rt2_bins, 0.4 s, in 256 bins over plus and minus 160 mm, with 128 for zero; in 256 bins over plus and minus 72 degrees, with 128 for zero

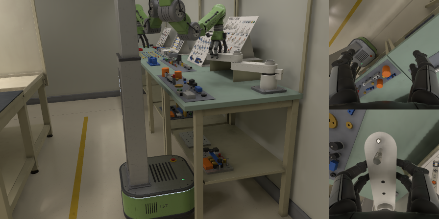R 438 67 955, -1 -1 -100, 83 56 -1, 51, tips 18 -37 146, 18 30 146, -18 32 146, -18 -37 147. L 21 537 990, 0 0 -100, 68 73 0, 126, tips 18 74 147, 18 -74 147, -18 -74 147, -18 74 147. Base. Camera -246 -1627 1196, 18 93 -30, 98 -21 -4

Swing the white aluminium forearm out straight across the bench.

0 129 129 128 128 128 128 139 128 124 128 128 132 127 128 132 127 128 125 128 129 129 128 128 128 128 0 128 128 128 128 128 128 128 128 128 128 128 128 128 128 128
